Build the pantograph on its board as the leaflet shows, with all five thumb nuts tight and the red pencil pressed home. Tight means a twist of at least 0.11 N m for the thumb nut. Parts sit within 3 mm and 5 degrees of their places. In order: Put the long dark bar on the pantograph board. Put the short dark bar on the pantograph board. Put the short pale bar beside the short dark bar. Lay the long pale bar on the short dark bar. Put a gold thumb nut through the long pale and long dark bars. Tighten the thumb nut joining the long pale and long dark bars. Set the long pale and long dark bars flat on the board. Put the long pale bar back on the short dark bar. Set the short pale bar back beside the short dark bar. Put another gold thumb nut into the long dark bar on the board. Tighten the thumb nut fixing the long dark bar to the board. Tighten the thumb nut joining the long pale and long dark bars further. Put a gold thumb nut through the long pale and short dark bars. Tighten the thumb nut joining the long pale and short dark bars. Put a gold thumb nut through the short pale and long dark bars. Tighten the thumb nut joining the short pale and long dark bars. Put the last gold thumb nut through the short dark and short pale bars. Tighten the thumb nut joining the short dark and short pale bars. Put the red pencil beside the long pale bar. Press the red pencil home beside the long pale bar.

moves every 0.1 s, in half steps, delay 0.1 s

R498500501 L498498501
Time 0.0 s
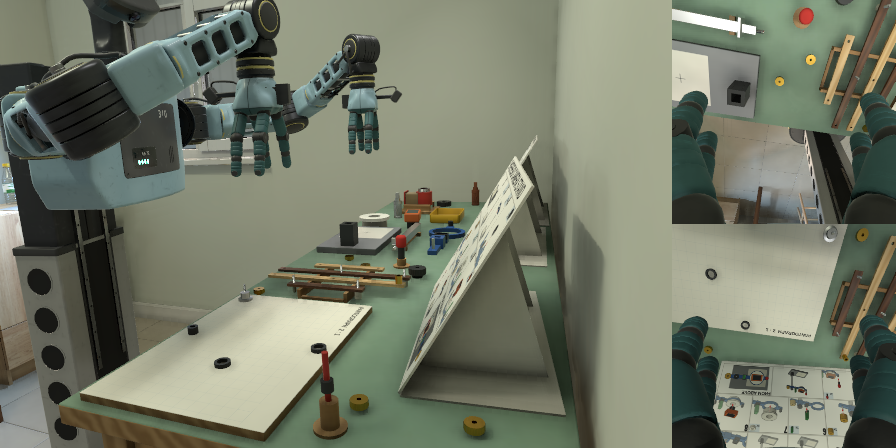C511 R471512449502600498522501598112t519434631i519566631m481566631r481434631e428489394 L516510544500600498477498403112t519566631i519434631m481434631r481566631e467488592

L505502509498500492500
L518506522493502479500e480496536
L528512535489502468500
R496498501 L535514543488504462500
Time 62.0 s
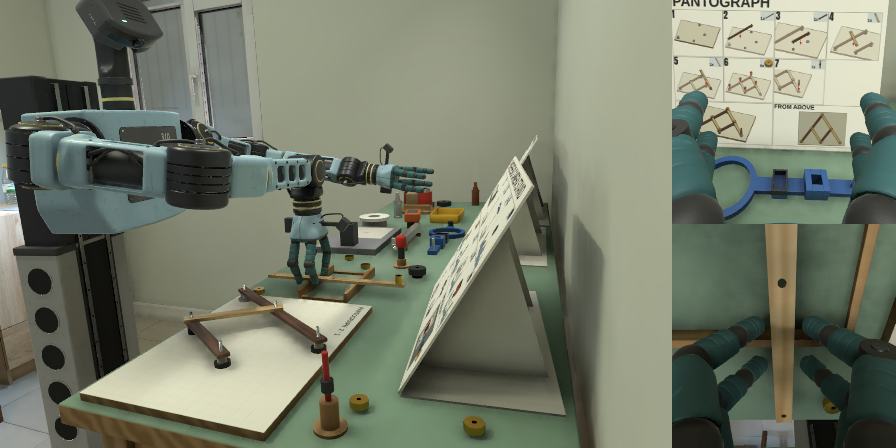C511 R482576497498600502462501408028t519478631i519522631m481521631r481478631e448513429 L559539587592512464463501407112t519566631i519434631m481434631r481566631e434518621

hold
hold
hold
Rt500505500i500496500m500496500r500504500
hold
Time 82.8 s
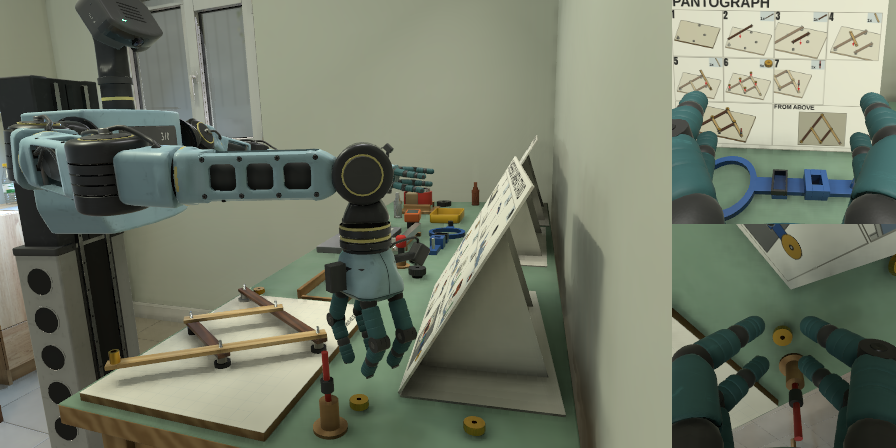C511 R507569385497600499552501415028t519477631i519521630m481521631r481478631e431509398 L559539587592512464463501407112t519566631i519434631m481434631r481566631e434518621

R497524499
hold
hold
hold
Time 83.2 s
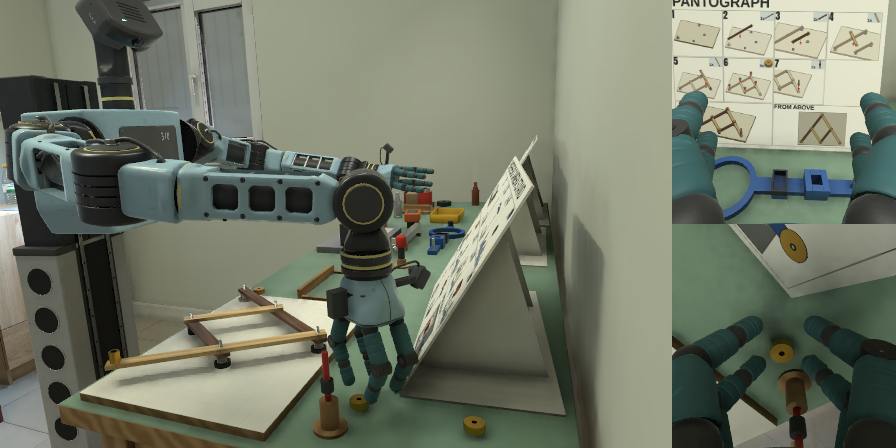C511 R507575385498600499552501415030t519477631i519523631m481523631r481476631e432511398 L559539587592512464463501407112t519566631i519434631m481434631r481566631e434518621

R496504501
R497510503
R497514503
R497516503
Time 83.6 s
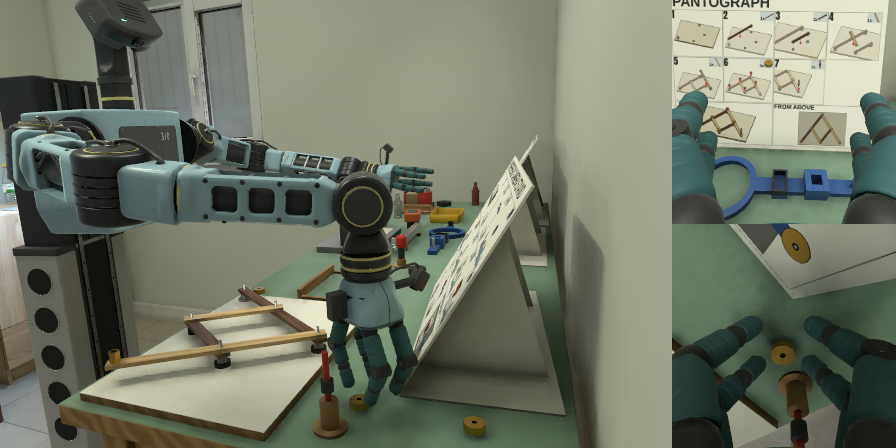C511 R507576385498600499552501415030t519476631i519523631m481523631r481476631e431512398 L559539587592512464463501407112t519566631i519434631m481434631r481566631e434518621

R496514501
R496512501
R496510501
R497510503
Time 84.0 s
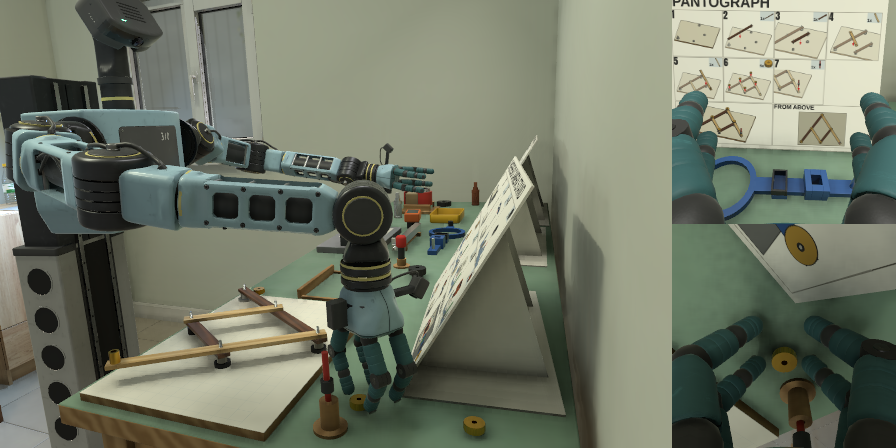C511 R507578385498600499552501415030t519476631i519523631m481523631r481476631e431513398 L559539587592512464463501407112t519566631i519434631m481434631r481566631e434518621

hold
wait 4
R497500499
Rt500506500i500496500m500494500r500505500
hold
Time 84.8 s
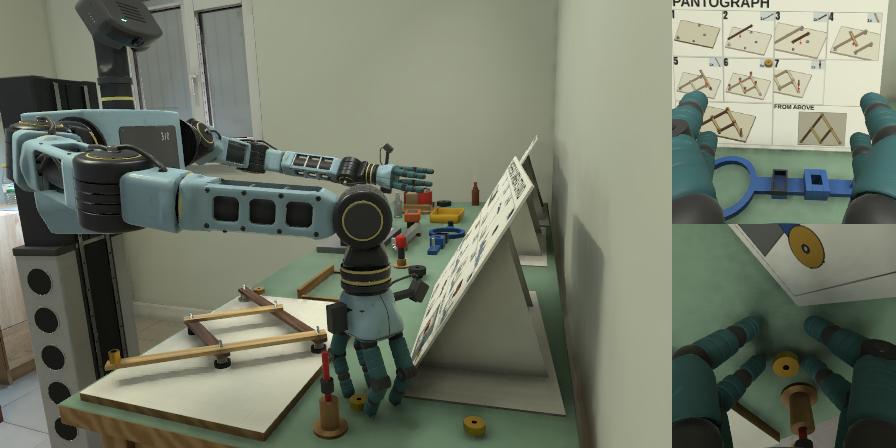C511 R507580386498600499552501415030t519477631i519523631m481523631r481476631e431513399 L559539587592512464463501407112t519566631i519434631m481434631r481566631e434518621

Rt500506500i500496500m500494500r500505500
Rt500506500i500496500m500494500r500505500
Rt500506499i500496500m500494499r500505500
R497502499t500506499i500496500m500499499r500499500
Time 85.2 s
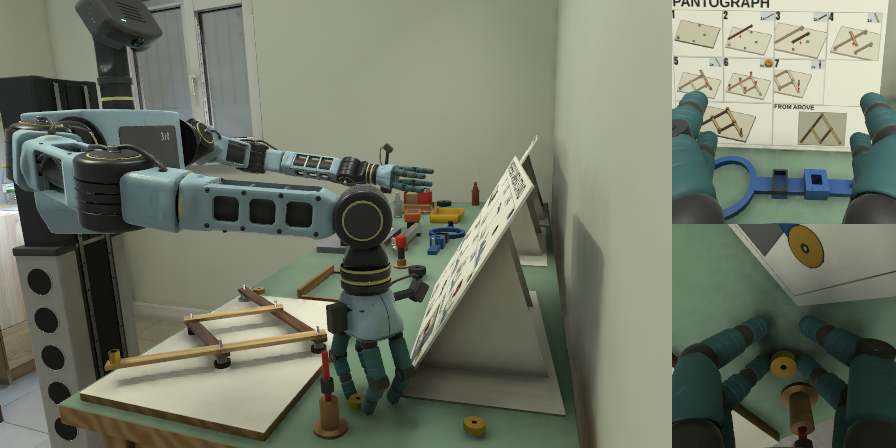C511 R507579386498600500552501415019t519483632i519519631m481517632r481481631e432513399 L559539587592512464463501407112t519566631i519434631m481434631r481566631e434518621

Rt500505500i500496501r500499500
Rt500504500i500496500
Rt500504500i500495500
Rt500505500i500495500
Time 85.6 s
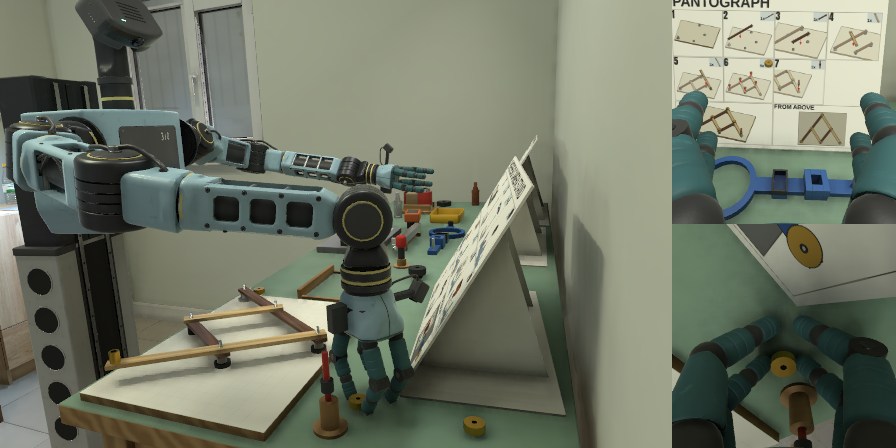C511 R507580386498600499552501415008t519490631i519514631m481518631r481481631e432513399 L559539587592512464463501407112t519566631i519434631m481434631r481566631e434518621

Rt500505500i500495500m500499500
Ri500495500
Ri500495500
R497496499t500502499i500496498m500496499r500504499
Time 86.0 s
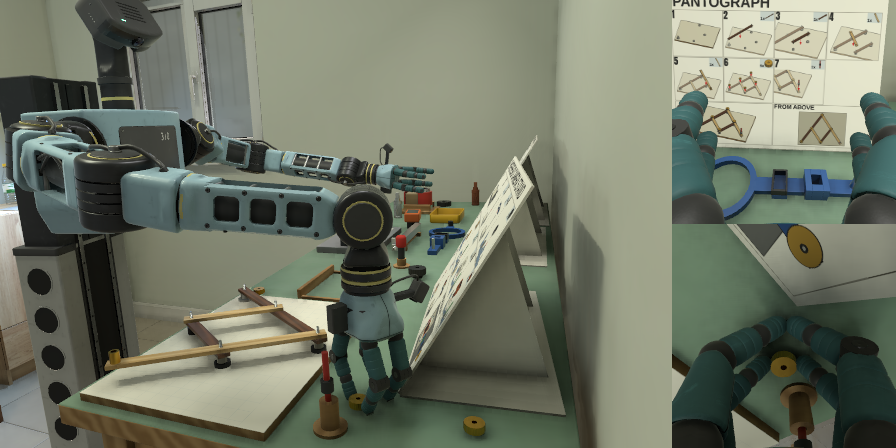C511 R507580386498600499552501415000t519495631i519509631m481518631r481481631e432513399 L559539587592512464463501407112t519566631i519434631m481434631r481566631e434518621

R498490501t500506497i500490496m500490497r500510497
R498482501t500510495i500485492m500484494r500516494
R498476501t500510495i500484492m500484494r500517494
R496478499i500485492m500484493r500516494
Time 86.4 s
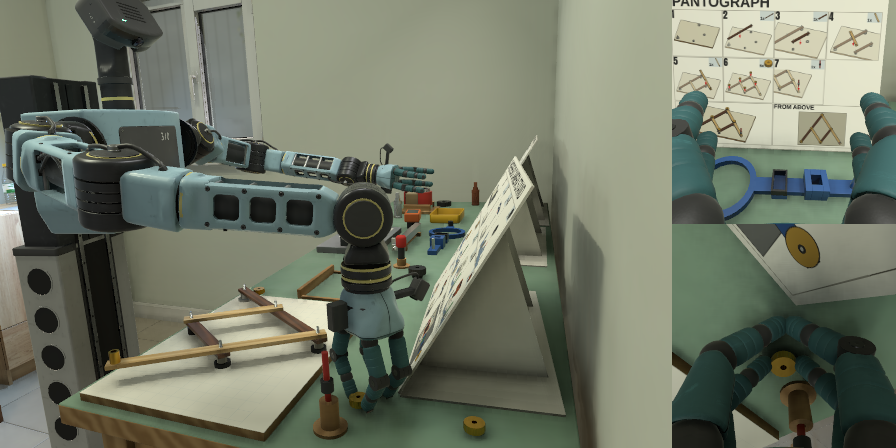C511 R507578386498600499552501415000t519496631i519507631m481516631r481483631e432513399 L559539587592512464463501407112t519566631i519434631m481434631r481566631e434518621

hold
hold
hold
hold
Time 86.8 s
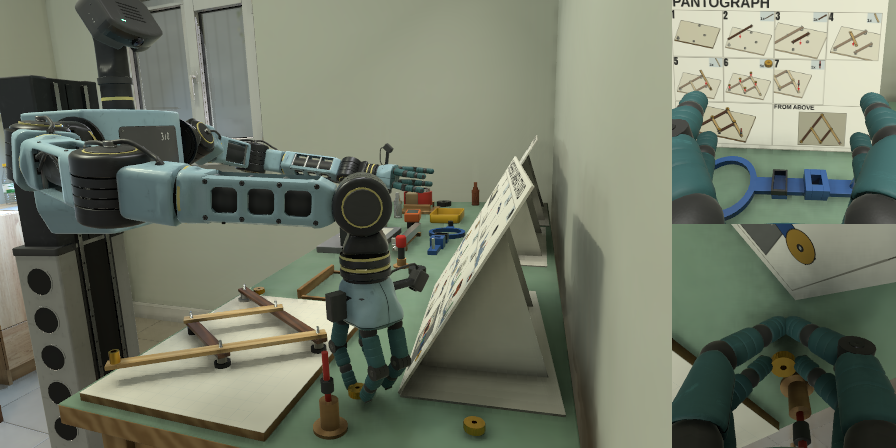C511 R507576386498600499552501415000t519496630i519507631m481516631r481483631e431512398 L559539587592512464463501407112t519566631i519434631m481434631r481566631e434518621

R497478505500498500500
R497456511501494502500
R499440515501490502500
R497440522501486502500
R485456537500478500500
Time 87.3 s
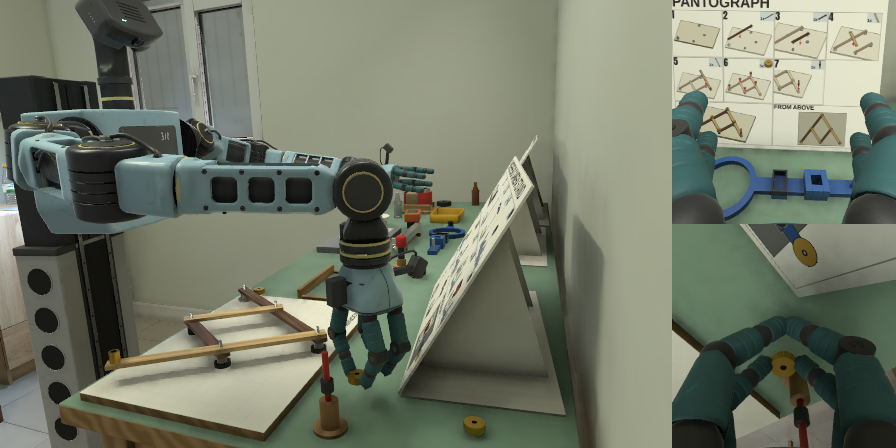C511 R507572387497600499554501416000t519496630i519507631m481516631r481483631e431510397 L559539587592512464463501407112t519566631i519434631m481434631r481566631e434518621

R469474552500468500500
R460488566500460500500
R456492571503456501500
R457494573503454501500
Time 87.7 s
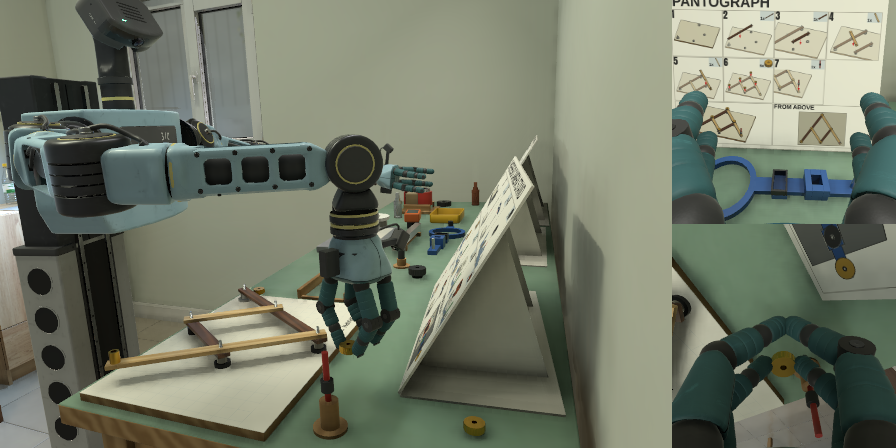C511 R504565394498600498567500426000t519496630i519507631m481516631r481483631e427508393 L559539587592512464463501407112t519566631i519434631m481434631r481566631e434518621

R457494573503454501500
R457494575501456502500
R458494571501458502500
R470496550501470502500
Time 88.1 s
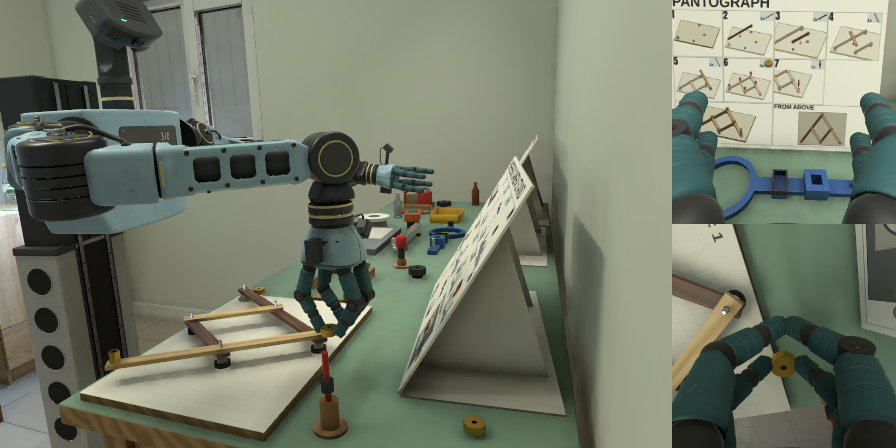C511 R497564407498600498584501446000t519496630i519507631m481516631r481483631e422508389 L559539587592512464463501407112t519566631i519434631m481434631r481566631e434518621

R483498526
R492500509503494501500
hold
hold
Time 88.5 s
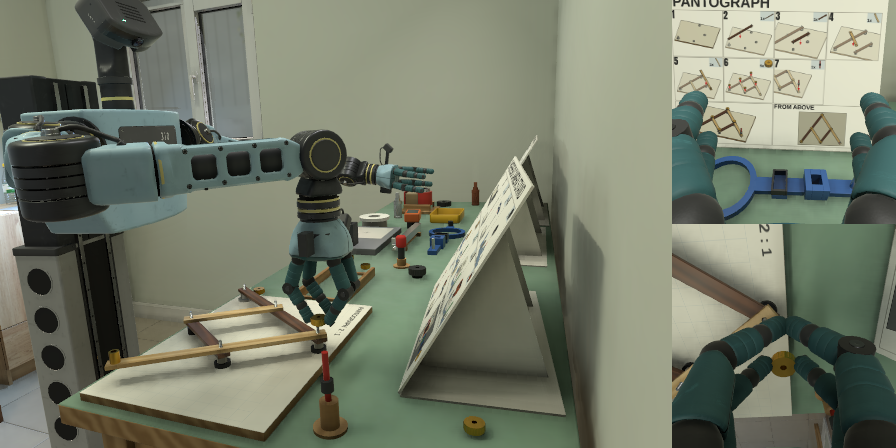C511 R494563413498600498591501458000t519496630i519507631m481516631r481483631e421508388 L559539587592512464463501407112t519566631i519434631m481434631r481566631e434518621

hold
R496502508500488500500
R492504515500474500500
R490506522500464500500
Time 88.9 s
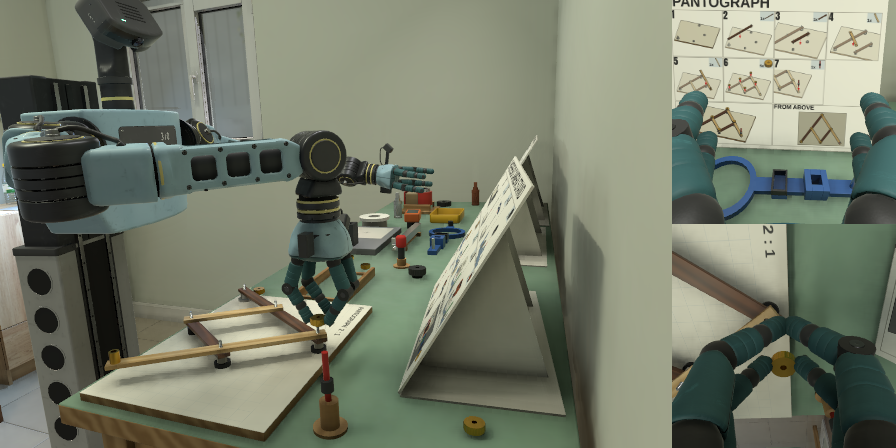C511 R493563414498600498592502461000t519496630i519507631m481516631r481483631e421508388 L559539587592512464463501407112t519566631i519434631m481434631r481566631e434518621

R488506523500460500500
R488506521500460500500
R488506521502460499500
R488506521502460499500e500498500
